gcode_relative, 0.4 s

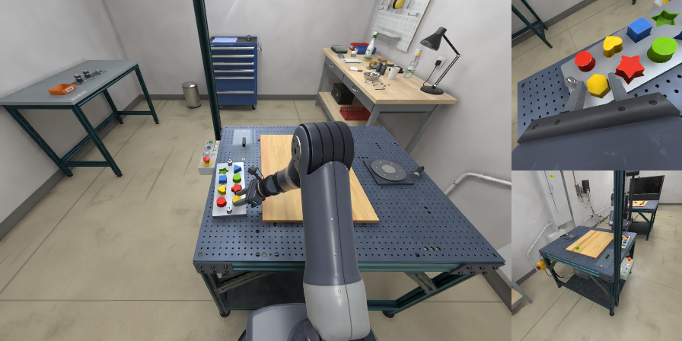R 541 228 51, 15 77 -62, 98 -19 -1, 45. Base. Head 0 43. Camera 25 154 691, 73 0 -68, 0 -100 0

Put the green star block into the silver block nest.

G91 G1 X-3.4 Y-4.8 Z39.1 A-2.6 B0.6 C-7.6 S68.6
